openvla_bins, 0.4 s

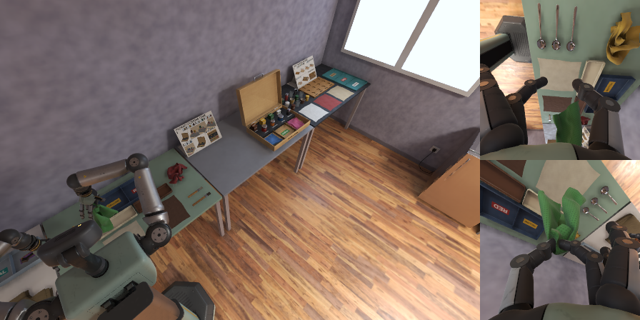R -839 262 1281, -20 61 77, -13 76 -64, 0, tips 0 -12 144, 23 77 145, 0 4 142, -23 78 145. L -1011 515 1239, 11 57 81, -67 -56 49, 40, tips 0 30 145, 23 -103 129, 0 -28 147, -23 -102 129. Base. Camera 1618, -1 -65 -76

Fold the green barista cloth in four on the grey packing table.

128 128 128 128 128 128 0 128 128 128 128 128 128 128 128 128 128 128 128 128 128 128 128 128 128 81 128 128 128 128 128 128 128 128 128 128 128 128 127 42 128
